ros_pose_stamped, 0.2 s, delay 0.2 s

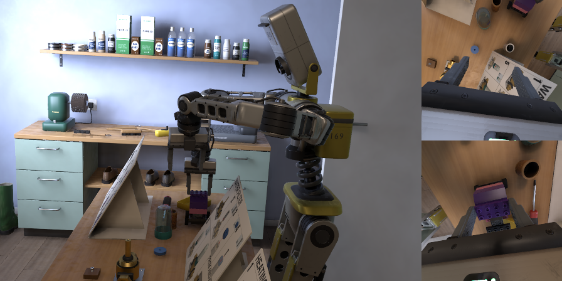R 383 -12 128, 0 1 -100, 100 -3 0, 63. L 439 217 292, 3 -24 -97, -99 -14 0, 84. Base. Camera 461 1596 706, -7 -97 -23, -100 6 6
right_pose: {position: {x: 0.3827, y: -0.0122, z: 0.1284}, orientation: {x: -0.718, y: -0.696, z: -0.002, w: 0.004}}
right_gripper: {position: 0.0629}
left_pose: {position: {x: 0.4387, y: 0.2167, z: 0.2918}, orientation: {x: 0.749, y: -0.652, z: 0.090, w: 0.081}}
left_gripper: {position: 0.0836}
base: {forward: 0.0000, left: 0.0000, turn_left: 0.000}

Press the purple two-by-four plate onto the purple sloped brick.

right_pose: {position: {x: 0.3814, y: -0.0115, z: 0.1256}, orientation: {x: -0.718, y: -0.696, z: -0.001, w: 0.004}}
right_gripper: {position: 0.0529}
